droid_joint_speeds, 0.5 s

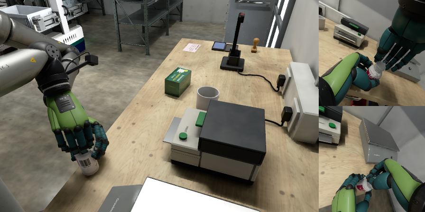R joints 89 -2 -96 91 59 -107 126, 493 89 105, 1 0 -100, 81 -58 1, 0, tips 25 48 120, 21 57 125, 4 59 126, -12 57 122, -28 55 110. L joints 18 51 -52 127 -16 -41 135, 486 89 60, 41 -80 -43, -90 -42 -8, 37, tips 17 -18 125, 21 -69 125, 5 -71 125, -12 -69 121, -28 -65 110. Camera 804 -209 502, -28 75 -59, 94 34 -1

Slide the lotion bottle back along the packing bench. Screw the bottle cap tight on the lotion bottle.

[0.02, -0.01, 0.02, -0.03, 0.01, 0.00, -0.04, 0.94, 0.001, -0.005, 0.000, 0.000, 0.000, 0.000, 0.000, 0.000, 0.000, 0.000, 0.000, 0.000, 0.000, 0.002, 0.000, 0.00, 0.00, 0.00, 0.00, 0.00, 0.00, 0.00, 0.77, 0.003, -0.001, -0.001, 0.000, 0.000, 0.000, 0.000, 0.000, 0.000, 0.000, 0.000, 0.000, 0.000, 0.000, 0.000]
